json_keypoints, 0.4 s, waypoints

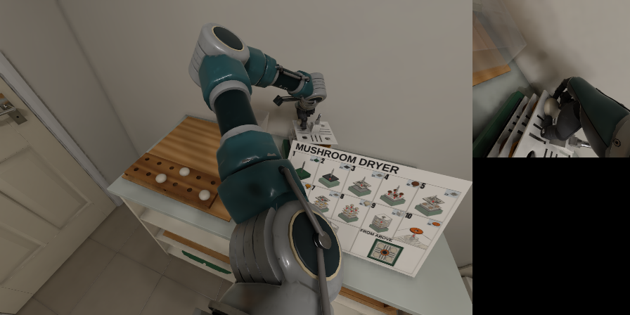R 70 -763 176, -23 -7 -97, 30 -95 0, 22, tips 16 21 107, 17 72 108, 6 44 68, -10 41 61, -21 41 55. Base. Head -68 45. Camera 82 -82 613, 26 -65 -71, -93 -37 0
{"arm": {"points": [97.5, -754.9, 292.7, 63.3, -743.2, 176.3, 76.1, -783.5, 176.2], "thumb": [16.4, 20.6, 106.8], "index": [16.6, 71.9, 108.0], "middle": [6.1, 43.9, 67.8], "ring": [-9.6, 41.1, 60.6], "little": [-21.5, 40.5, 54.9]}, "base": [0.0, 0.0, 0.000], "head": [-1.186, 0.785]}

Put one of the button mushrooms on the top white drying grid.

{"arm": {"points": [97.5, -755.0, 293.0, 63.1, -742.4, 176.6, 76.4, -784.5, 176.4], "thumb": [16.0, 19.0, 106.9], "index": [16.3, 73.5, 108.0], "middle": [6.1, 43.9, 67.2], "little": [-21.2, 40.5, 54.9]}}
